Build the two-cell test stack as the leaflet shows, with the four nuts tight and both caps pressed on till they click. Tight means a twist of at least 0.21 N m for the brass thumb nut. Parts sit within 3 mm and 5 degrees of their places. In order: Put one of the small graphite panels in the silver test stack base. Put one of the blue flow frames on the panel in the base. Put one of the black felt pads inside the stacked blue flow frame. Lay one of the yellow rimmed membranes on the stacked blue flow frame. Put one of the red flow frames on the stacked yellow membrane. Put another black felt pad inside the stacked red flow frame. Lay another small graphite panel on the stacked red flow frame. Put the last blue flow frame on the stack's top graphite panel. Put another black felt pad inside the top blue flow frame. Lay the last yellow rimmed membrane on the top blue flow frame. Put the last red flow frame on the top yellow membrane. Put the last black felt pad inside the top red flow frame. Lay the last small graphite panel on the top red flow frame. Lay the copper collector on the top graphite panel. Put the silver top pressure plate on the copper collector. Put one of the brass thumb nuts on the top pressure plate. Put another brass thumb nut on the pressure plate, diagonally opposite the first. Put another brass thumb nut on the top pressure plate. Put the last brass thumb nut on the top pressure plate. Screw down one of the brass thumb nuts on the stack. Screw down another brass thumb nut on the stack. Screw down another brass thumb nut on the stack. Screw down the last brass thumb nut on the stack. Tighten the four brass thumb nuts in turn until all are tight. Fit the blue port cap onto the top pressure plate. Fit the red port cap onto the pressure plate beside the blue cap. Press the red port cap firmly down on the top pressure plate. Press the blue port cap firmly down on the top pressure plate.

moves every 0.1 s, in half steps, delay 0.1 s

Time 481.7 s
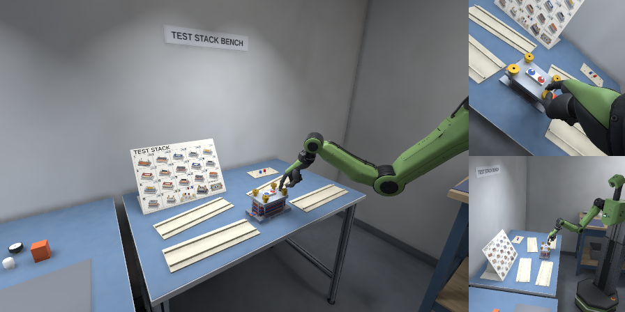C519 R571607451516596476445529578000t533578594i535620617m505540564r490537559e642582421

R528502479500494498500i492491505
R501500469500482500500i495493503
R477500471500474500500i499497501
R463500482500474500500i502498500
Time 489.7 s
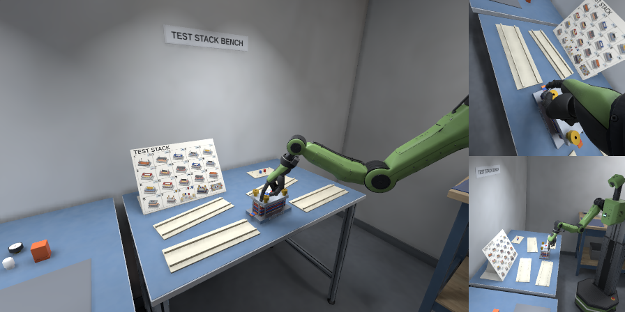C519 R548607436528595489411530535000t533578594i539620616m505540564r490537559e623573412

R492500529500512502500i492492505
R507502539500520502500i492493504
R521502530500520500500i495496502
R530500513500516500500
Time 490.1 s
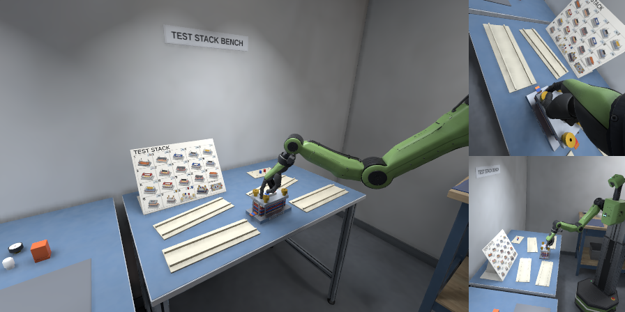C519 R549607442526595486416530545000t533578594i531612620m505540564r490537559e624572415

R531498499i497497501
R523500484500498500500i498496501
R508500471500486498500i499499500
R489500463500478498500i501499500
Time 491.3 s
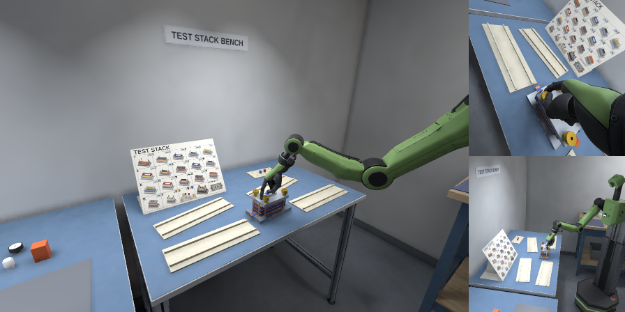C519 R549607443526595485417530547000t533578594i536616619m505540564r490537559e624572416

R506480517500510500500i496499501
R500472508i495497501
R484472504500498500500i496495502
R462478505500492500500
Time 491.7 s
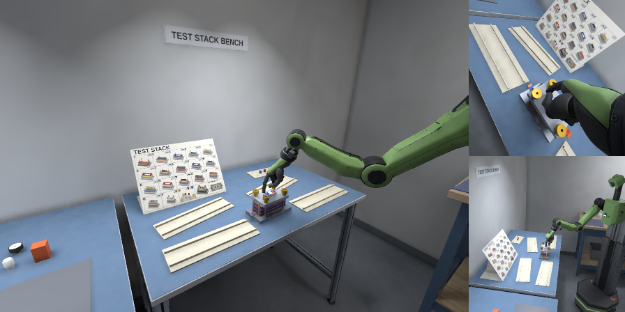C519 R549602445525595484419530550000t533578594i530612620m505540564r490537559e623570418

R446490507500490500500
R440502508500490500500
R452508507500492500500
R478504503
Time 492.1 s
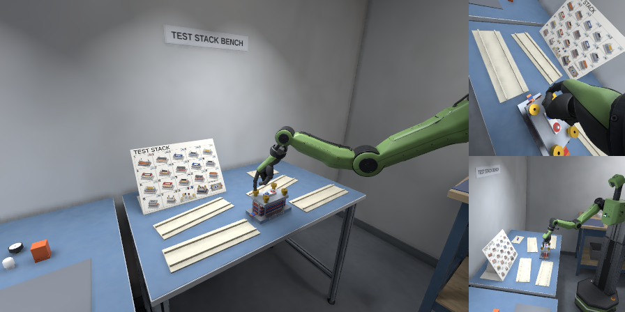C519 R538602447527595486416531544000t533578594i529610621m505540564r490537559e614559419

hold
R502500500
hold
R500508500500498500500
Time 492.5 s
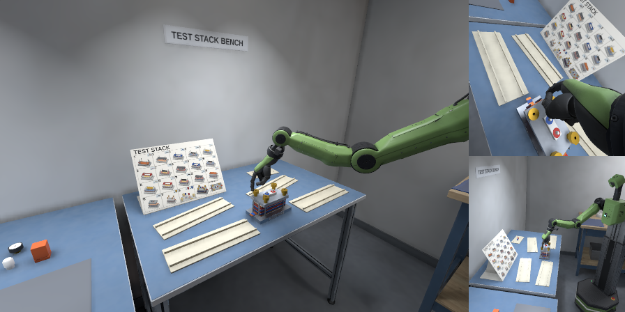C519 R538602447526595486415530544000t533578594i529610621m505540564r490537559e614559419

R502520501
R502526501
R502524501
R500516508500502500500
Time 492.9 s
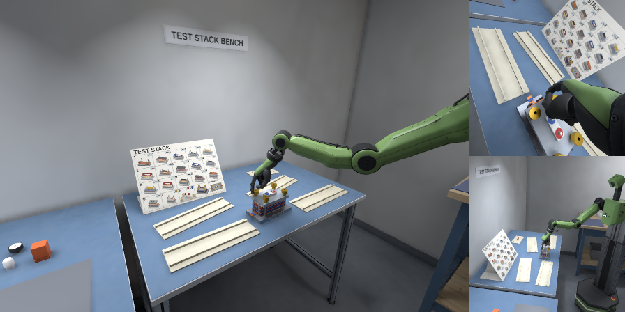C519 R538606447527595486415530543000t533578594i529610621m505540564r490537559e614560419

R495506522500508500500
R500500533500512502500
R515500536500516502500
R528500532500518500500
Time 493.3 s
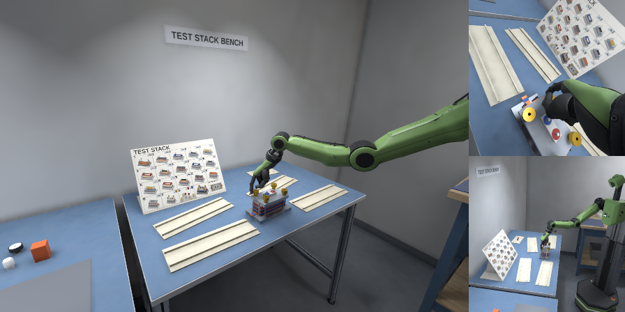C519 R538607452525596485419529550000t533578594i532613620m505540564r490537559e614559422

R538500522500518498500i496496502
R535500502i496495502
R522500480500498500500i498495502
R503500469500488500500i500499500
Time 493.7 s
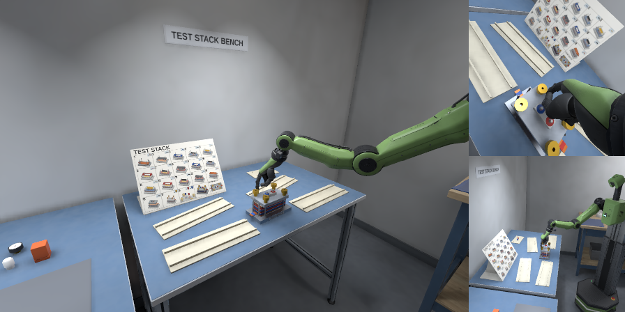C519 R544607453524595483422530555000t533578594i528609621m505540564r490537559e619564422

R485500462500482500500i501500500
R471500466500480500500i503501500
R458500469500480500500i509502499
R453500476i513504499
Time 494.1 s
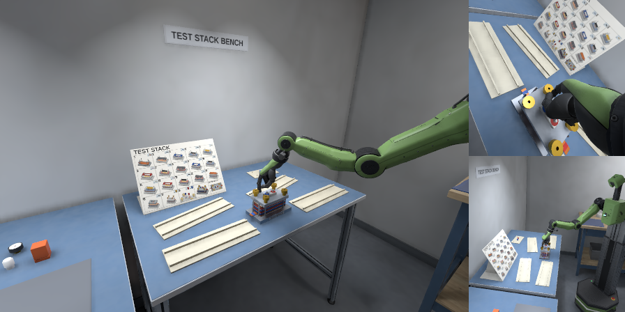C519 R543607451526595485418530548000t533578594i515602623m505540564r490537559e618563420

R456500488500494500500i517505499
R467502500499502502500i519514496
R481502508499510502500i519517495
R498502509500512502500i517523493
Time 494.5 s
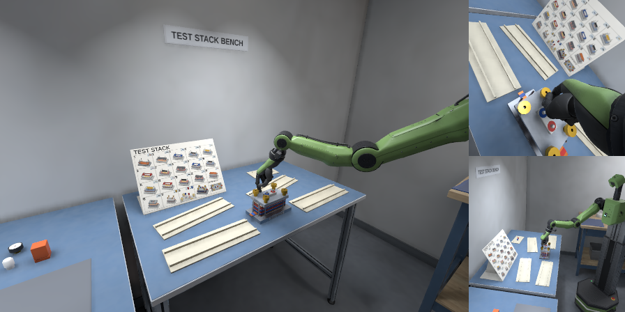C519 R541607454525595483420530553000t533578594i524590626m505540564r490537559e616559422

R510502506500510502500i515526492
R511500495500504500500i512525491
R509500479500496500500i510516492
R498498466500486500500i508512492
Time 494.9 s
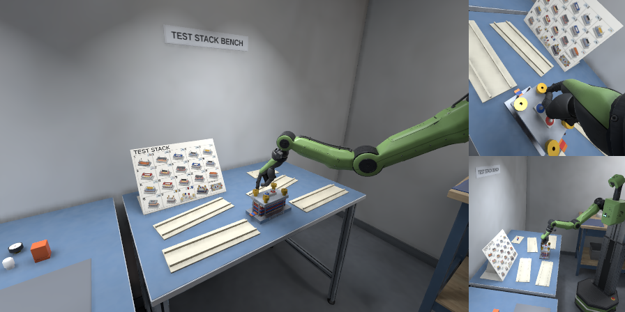C519 R545608454524595483423530556000t533578594i534614620m505540564r490537559e620565422

R481496455500478500500i508509494
R463496455500476500500i508506495
R449496457500478502500
R447498467i513502497
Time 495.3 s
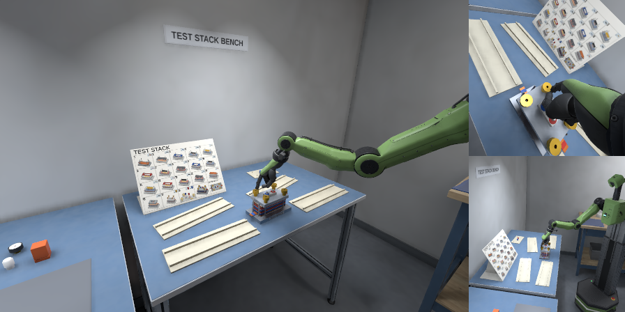C519 R542608452526595485418530549000t533578594i525625614m505540564r490537559e617563421

R459498483500494500500i513495502
R489498513500506500500i497490506
R515498536500514502500i493490506
R529500536500518502500i492492505
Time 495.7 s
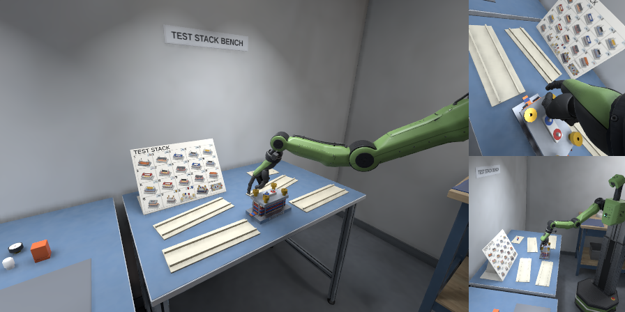C519 R539607453526595484419530551000t533578594i534616618m505540564r490537559e614558422

R531500519500516500500i497497502
R528500496i497496502
R517498477500498500500i499497501
R502500467500488500500
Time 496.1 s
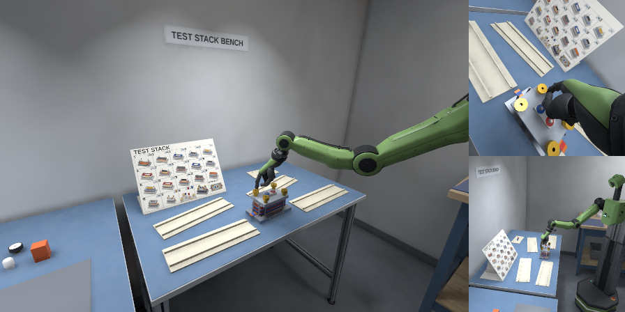C519 R544607453524595483423530556000t533578594i528612621m505540564r490537559e619564422

R485502462500480500500
R471500464500478500500i503497501
R459500465500480500500i509497501
R455502476498488500500i514499501
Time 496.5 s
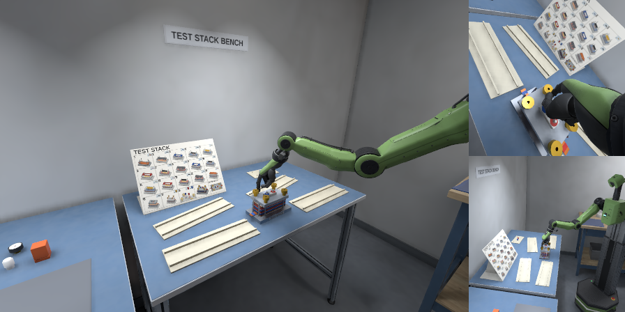C519 R543607452526596486418529548000t533578594i515606622m505540564r490537559e618563421

R463502492498498500500i518502500
R470502495498500500500i519504500
R473502488i518511497
R477502481500494500500i517512496
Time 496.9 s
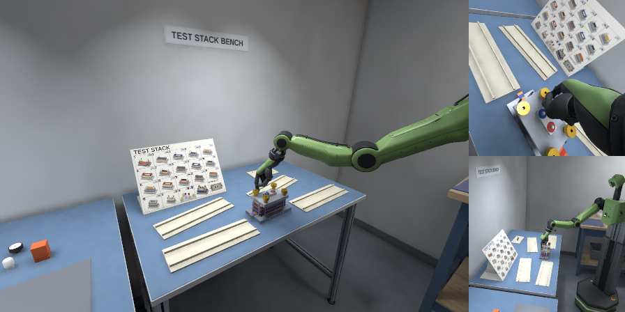C519 R540607454525596484419530551000t533578594i521602624m505540564r490537559e615559422

R482502476i517510495
Ri513501498
R498498490i504499500
R513498511500506500500i495498501
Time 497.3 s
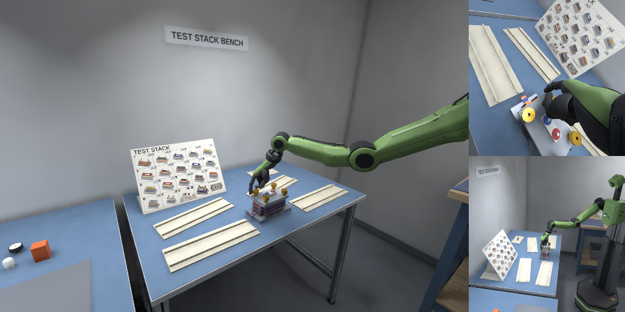C519 R537607451526596485418530549000t533578594i539612619m505540564r490537559e614558421

R534502531500520500500i491498502
R537500534500522500500i491498502
R527490527500516498500i491496502
R508476515500508500500i496497501
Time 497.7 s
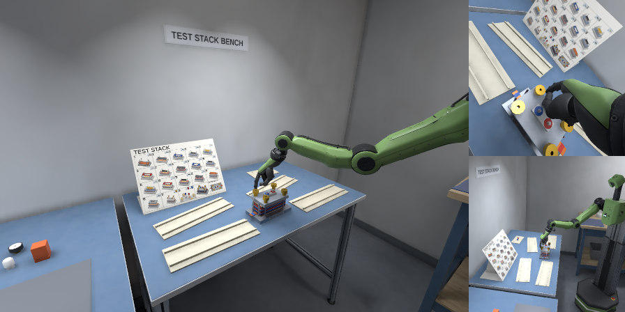C519 R544607457524595482425530559000t533578594i530611621m505540564r490537559e618562424

R499470504i499498500
R511472502500506500500i500499501
R538480505500516500500
R560492510500524500500
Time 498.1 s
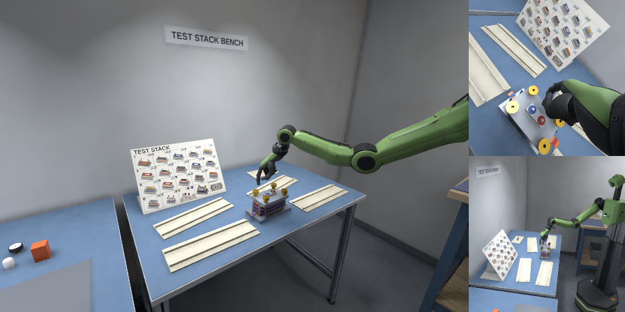C519 R547601458522596480429529564000t533578594i528610621m505540564r490537559e621564425

R566504511500528498500
R549514507500524498500
R524524505
R507528503
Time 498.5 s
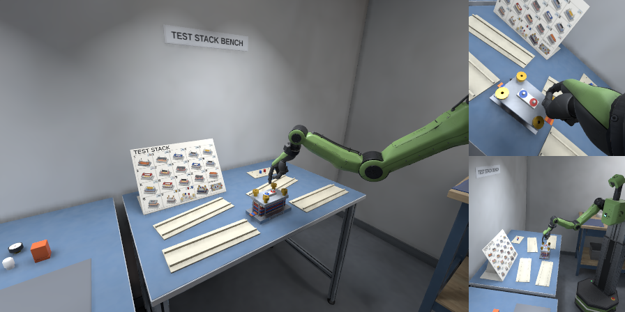C519 R557603460518596477440529574000t533578594i528610622m505540564r490537559e629571426

R502526501
R504516507500504500500
R505508519500512500500
R513502528500518500500i499501499
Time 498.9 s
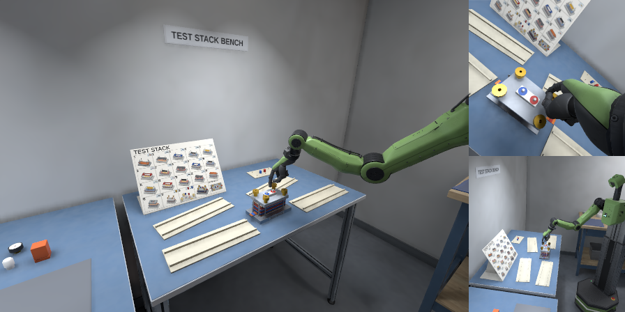C519 R557607461517596476442529576000t533578594i531610622m505540564r490537559e629571426

R530502530500524498500
R542502521500524498500
R542500504500520500500i496496501
R530498489500508500500i499498501
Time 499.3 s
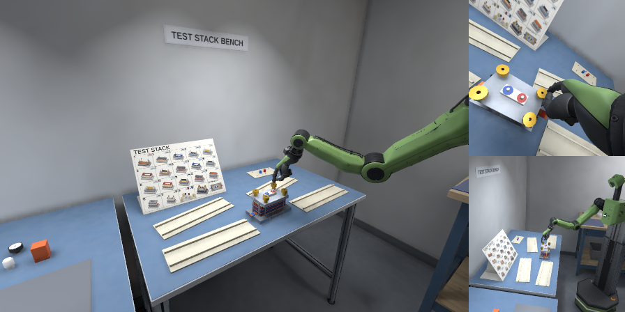C519 R564607465514596474455530584000t533578594i529611620m505540564r490537559e634574429

R511498477500494498500
R489500472500482500500
R474502475500476500500
R466500485500478500500
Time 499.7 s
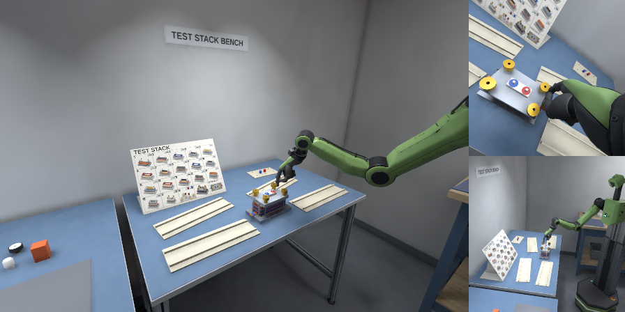C519 R564607461517596476447530580000t533578594i523610621m505540564r490537559e635575426

R455500492500482500500i506500500
R454500498i510503499
R463502507500498502500i514505499
R478502513500508502500i516510497
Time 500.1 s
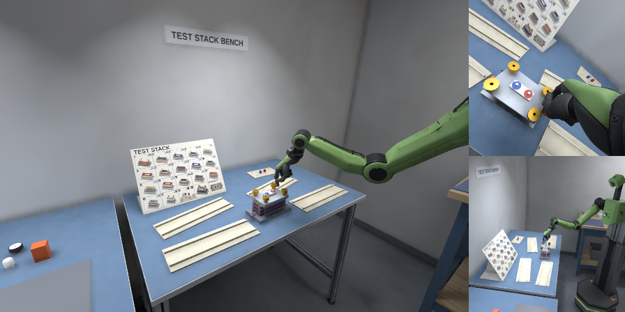C519 R562607463518595476445530578000t533578594i517597625m505540564r490537559e631572427

R495502515499516502500i516510498
R512500507499518502500i515513495
R526500496500514500500i511508496
R525498486i507507496
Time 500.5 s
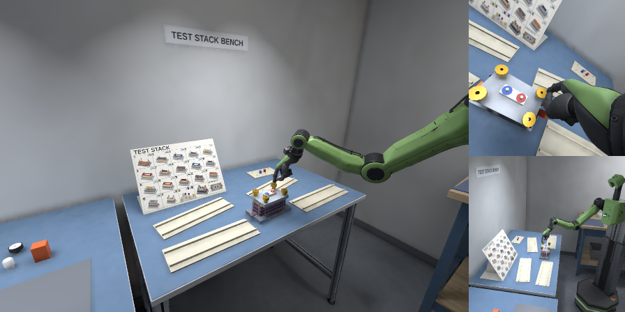C519 R563607465514595474455530584000t533578594i535611620m505540564r490537559e634573429

R513498476500494500500i497501500
R492500473500482500500i493497502
R473502473500476498500i496497502
R462502480500476500500i497495502
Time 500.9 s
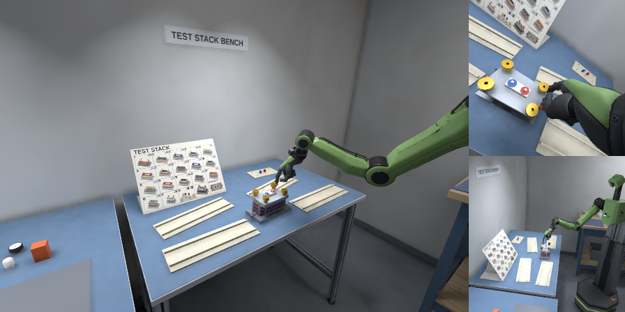C519 R564607461517596475448530580000t533578594i525615620m505540564r490537559e635575427

R454502488500480500500i501494502
R456502498498488500500i508495502
R465502506498500500500i513499501
R482502510499508502500i515502500
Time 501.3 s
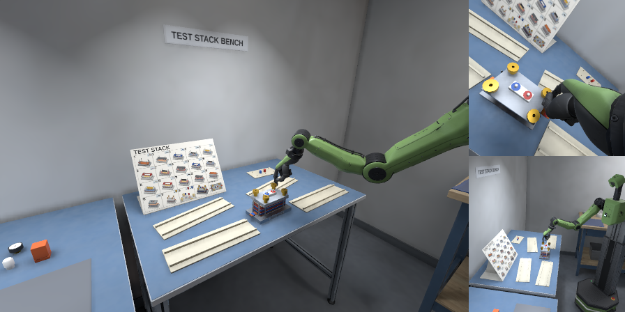C519 R561607464518595476445530578000t533578594i518605623m505540564r490537559e631571428

R502504510499516502500i515502500
R521502503500518500500i510499500
R534500494500514500500i506500499
R528498487i503500499
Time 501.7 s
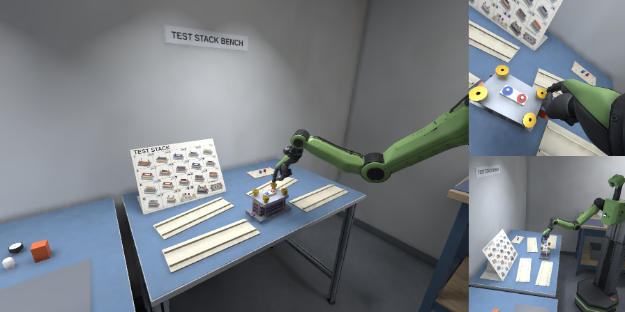C519 R564607465514596474455529584000t533578594i533609621m505540564r490537559e634574429

R511500477500494500500i499500500
R490500474500484498500i496501500
R473502473500476498500i498500500
R460500481500476500500i499500500
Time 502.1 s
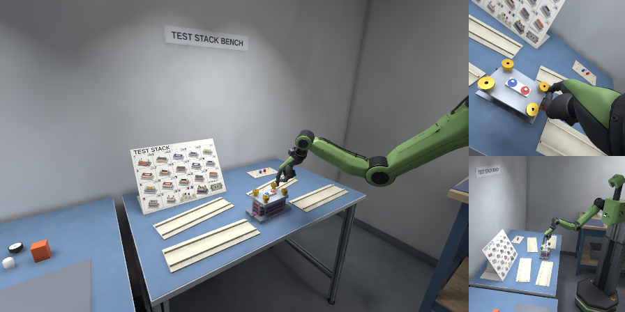C519 R564607461517595475448530580000t533578594i525608622m505540564r490537559e635575427

R453500491500480500500i503502500
R456502504500490500500i507505499
R465502517500502502500i508512496
R488502527500512502500i509520494
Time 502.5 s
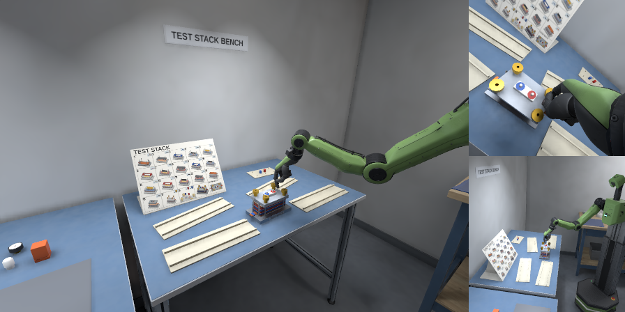C519 R560607461518595476444531577000t533578594i523587627m505540564r490537559e630572427

R510502533500520502500i508528493
R526502531500522502500i508533492
R532504521500520502500i506535490
R519504504500508500500i506529489
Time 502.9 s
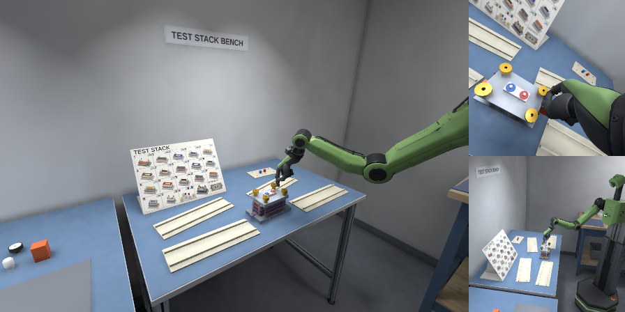C519 R564607465513596474455529584000t533578594i532613621m505540564r490537559e634574429

R508502480500494498500i499504498
R492496467500484500500i496494503
R477498471500476500500i496491504
R463500484500476500500i500493503
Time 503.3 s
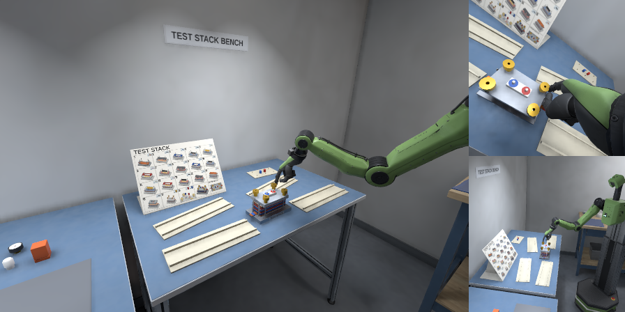C519 R564607461517595475448530580000t533578594i523618618m505540564r490537559e634575427

R455500494500480500500i506493503
R456500490500486502500i510493503
R463500484500490502500i513495502
R473500480i515491503
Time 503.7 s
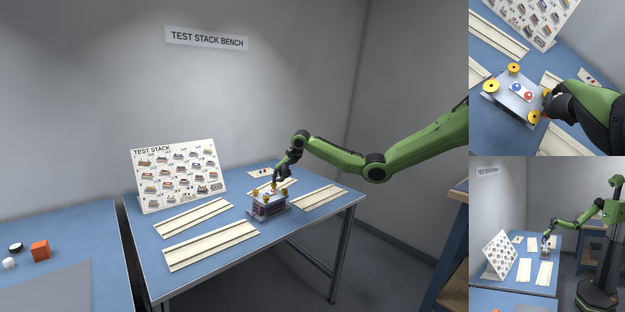C519 R559607463518596477442529576000t533578594i521618618m505540564r490537559e631572427

Ri513490504
Ri505491503
R503498497i499499501
R504502507500504500500i496502500
